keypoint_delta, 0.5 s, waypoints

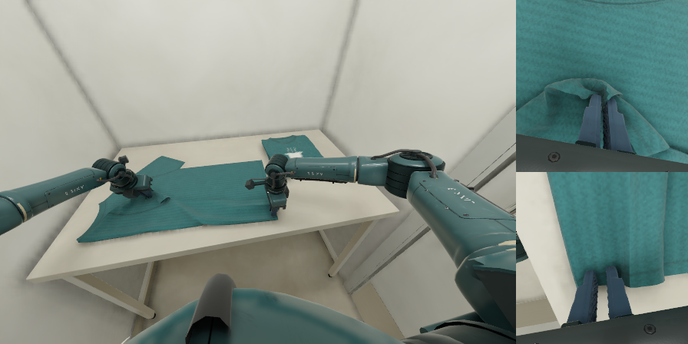R 56 529 392, -1 100 0, -19 0 98, 12. L -446 513 465, -7 91 40, 98 0 18, 5. Base. Head -11 41. Camera 550, 0 65 76, 100 0 0

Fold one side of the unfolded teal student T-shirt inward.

R499502499502500502502500502 L500498500505500498496500496 B500500500
